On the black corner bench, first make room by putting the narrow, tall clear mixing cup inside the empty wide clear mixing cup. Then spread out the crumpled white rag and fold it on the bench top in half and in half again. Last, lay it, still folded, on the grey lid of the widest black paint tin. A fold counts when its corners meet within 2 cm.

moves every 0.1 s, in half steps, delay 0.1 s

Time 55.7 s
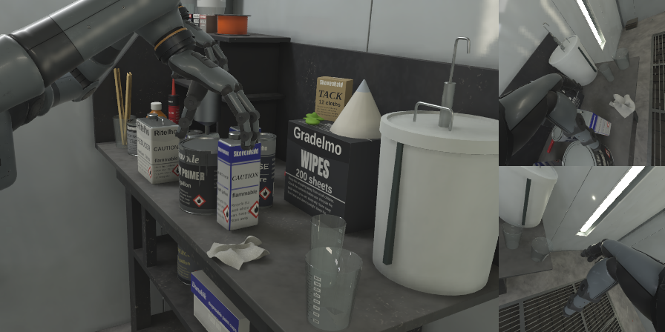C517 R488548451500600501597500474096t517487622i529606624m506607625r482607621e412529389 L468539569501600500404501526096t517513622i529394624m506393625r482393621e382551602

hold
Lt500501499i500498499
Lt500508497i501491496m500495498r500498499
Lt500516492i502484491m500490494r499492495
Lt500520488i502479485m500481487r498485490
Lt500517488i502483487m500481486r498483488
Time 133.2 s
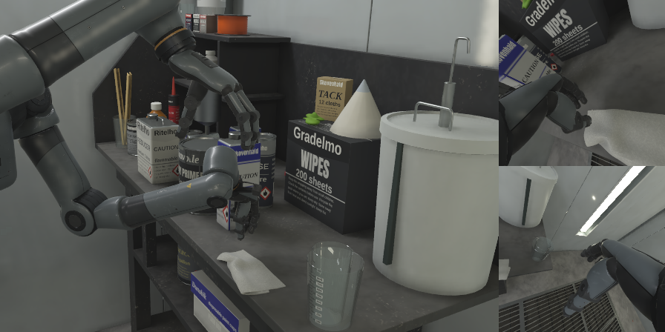C517 R488548451500600501597500474096t517487622i529606623m506607625r482607621e412529389 L501629537501600501460501408028t517476624i526431624m506431624r487459567e408616526

L507512441500490500500e512490474
L508518443500490500500
L506526448500490500500
L503530465
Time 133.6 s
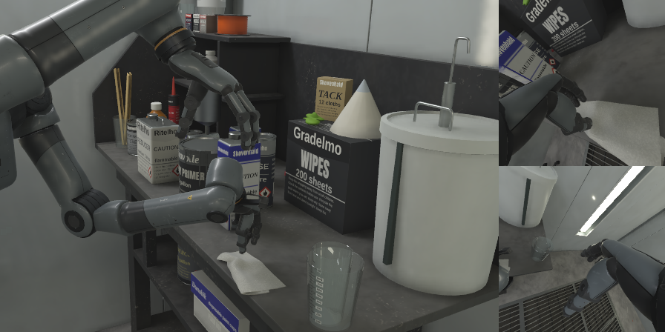C517 R488548450500600501597500474096t517487622i529606623m506607625r482607621e412529389 L503633525500600501467501406034t517478624i526428624m506428624r487459567e410614520

L501532484
L498534496
L500536500
L500532500
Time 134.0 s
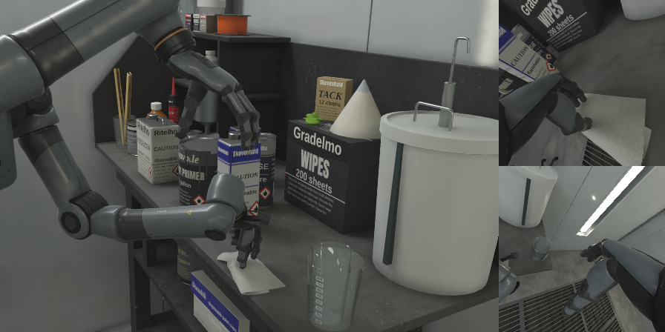C517 R488548450500600501597500474096t517487622i529606623m506607625r482607621e412529389 L503640522500600501468501405034t517478624i526428624m506428624r487460567e410614518

L500526500t500501500
L508516507500514500500
L516510515500528500500i500499501m500499501e494508538
L521510521500536500500e496510557
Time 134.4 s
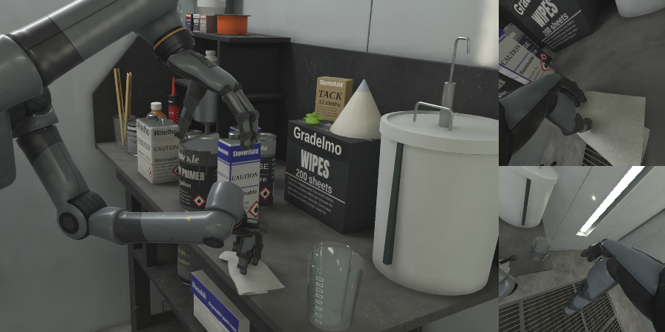C517 R488548450500600501597500474096t517487622i529606623m506607625r482607621e412529389 L504643523501600501462501408035t516480624i526429624m506429624r487460567e409614519

L523510525500538500500i500498501m500498501e497506563
L520510524498538501500i500497500m500497500e493504563
L515510522498538501500t501500500i500496500e490502553
L510510517498538501500i500495501m500496501e485504543
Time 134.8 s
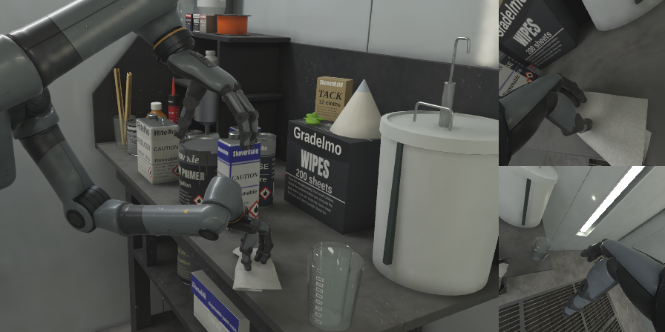C517 R488548450500600501597500474096t517487622i529606623m506607625r482607621e412529389 L508643527502600501438502421035t517480624i526429624m506428624r487460567e408615531

L506510513500536500500e482504537
L504512513500536500500i500495501m500497501
L504512513499538503500m500496500
L502512514499538503500t499501500
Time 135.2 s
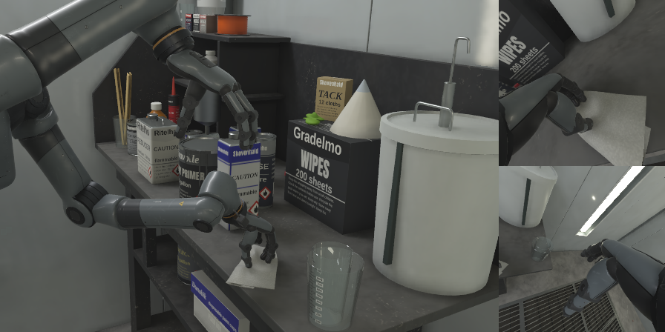C517 R488548450500600501597500474096t517487622i529606623m506607625r482607621e412529389 L510643529502600501419502441037t518480623i526427625m506426624r487460567e405616539

L502512514500538500500i500495500
L500512513501538502500m500498501
L499512512499538503500t498502500i500495500m500498501
L499512512499538503500t498503501
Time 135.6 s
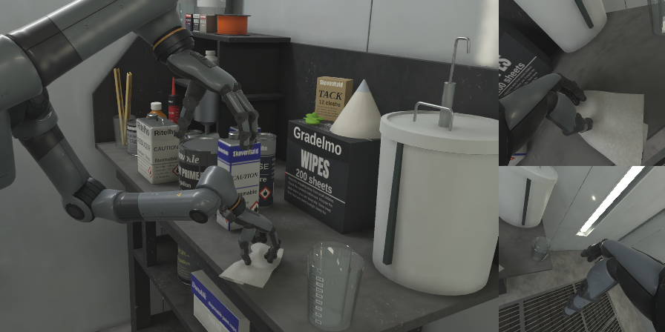C517 R488548450500600501597500474096t517487622i529606623m506607625r482607621e412529389 L510643531502600501406502465039t518479623i526425624m506424624r487460567e402616546

L496512511498538501500t498504501i500496501
L495512509500538500500
L493512508501538502500t498505500i500497501
L493512508501538502500t497506500i500498500
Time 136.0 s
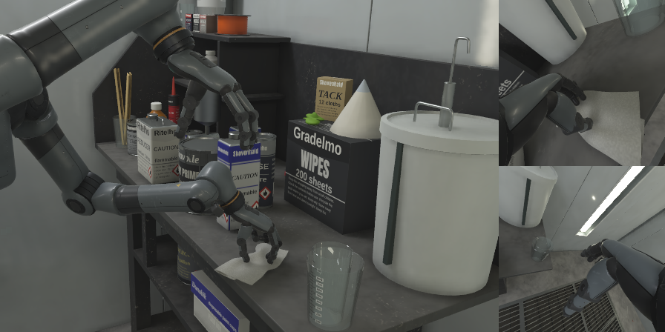C517 R488548450500600501597500474096t517487622i529606623m506607625r482607621e412529389 L509643532502600500400502493040t518479624i526422625m506424625r487459567e399615553

L492514506499538503500t497507500
L492514506499538503500i500499500
L491512504499536503500t498507500
L493512503499522503500i500499500
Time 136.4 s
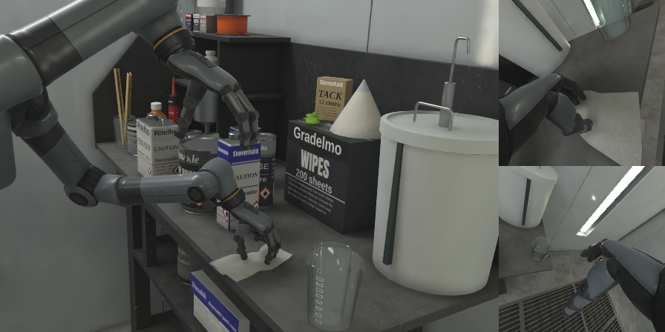C517 R488548450500600501597500474096t517487622i529606623m506607625r482607621e412529389 L508643533502600500402502520042t516481623i526422625m506423625r487459567e398612560

Lt499507500i500500499
L496512502501502502500i500501500
L496512502501502502500
Lt500500501m500501500
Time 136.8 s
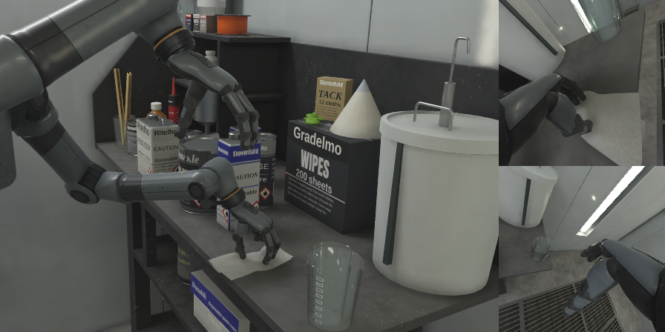C517 R488548450500600501597500474096t517487622i529606623m506607625r482607621e412529389 L508643533503600500403503526043t516483623i526423625m506424624r487459567e398611563

Lt501494500i500503500m500503500r500500498
Lt501492499m500504499r500500497
L496512497501508502500t501495499m500502499r500500498
L496512491501516502500t501501500i500499500m500499500r500500501
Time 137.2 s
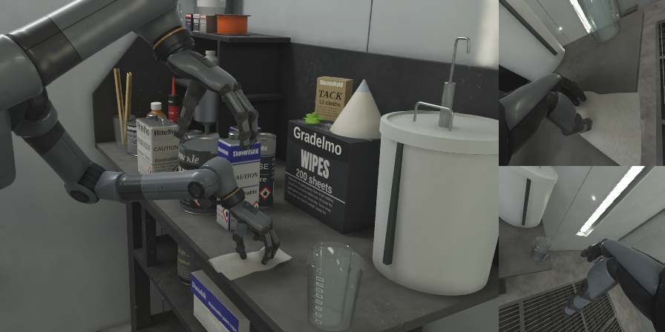C517 R488548450500600501597500474096t517487622i529606623m506607625r482607621e412529389 L507643533502600499404502527036t517478623i526425625m506426624r487459565e398611563

L494512487499520503500t500506501i500498500m500497501
L494508487499518503500t500507501i500497500m500496501r500500502
L496490491501512502500t500509501i500495500m500494501
L497468495i500496500m500496500
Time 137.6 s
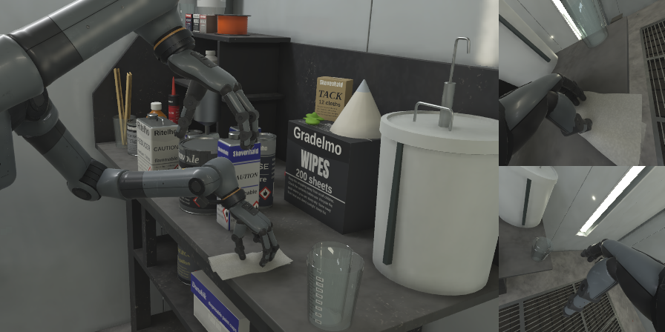C517 R488548451500600501597500474096t517487622i529606623m506607625r482607621e412529389 L507643531502600499408502539041t516481623i526424624m506424624r487460566e399609565

L497450495500500500500t501505500i500498500m500498500
L492452493501494497500t500499500i500501500m500501500
L488466488500486491500t500498500
L484482485501476484500
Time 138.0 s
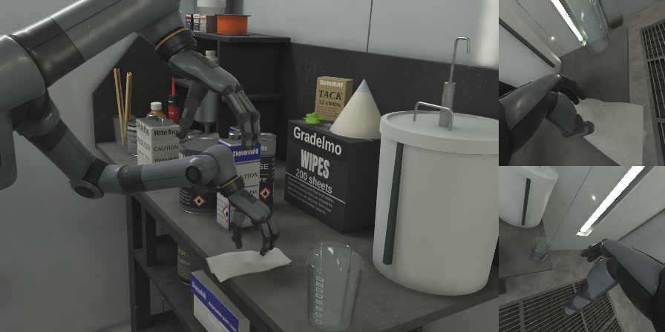C517 R488548450500600501597500474096t517487622i529606623m506607625r482607621e412529389 L506634530504600500407503537049t517486624i526421625m506421625r487459567e400608566

L481492483501470479500
L480496481501470479500
L481496478501472479500
L481496478501470479500
